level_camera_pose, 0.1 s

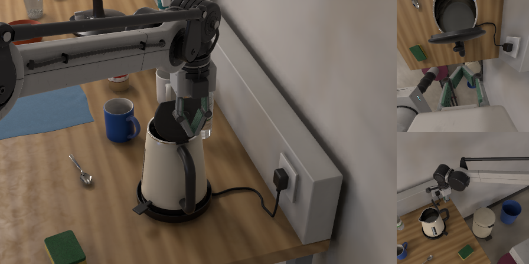R 3 798 1056, 0 100 0, 95 0 32, 0. Camera 1095, 1 61 80, 100 -2 0
R501699514500600500595500532000

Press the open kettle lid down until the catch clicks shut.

R500700518500600500595500532001
